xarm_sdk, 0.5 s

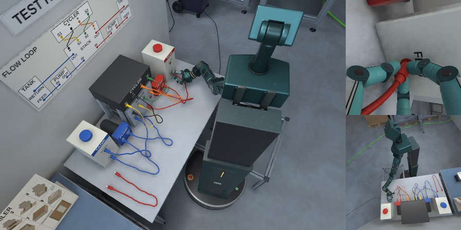R 483 443 862, 22 92 -33, 71 8 70, 10, tips 0 -14 152, 12 7 151, -11 7 150. Base. Camera -508 115 2055, 47 18 -86, 25 -97 -6
arm.set_servo_cartesian([482.7, 443.0, 861.8, 115.0, -39.1, 150.1])
arm.set_gripper_position(58)
arm.move_thumb(0.0, -13.6, 151.7)
arm.move_index(11.6, 6.7, 150.5)
arm.move_middle(-11.3, 6.5, 149.9)
base.move(0.0, 0.0, 0.0)

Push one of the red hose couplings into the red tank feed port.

arm.set_servo_cartesian([487.8, 460.4, 860.7, 115.0, -39.1, 150.2])
arm.set_gripper_position(118)
arm.move_thumb(0.0, 13.0, 134.1)
arm.move_index(-19.3, -11.2, 125.8)
arm.move_middle(18.5, -10.4, 126.3)
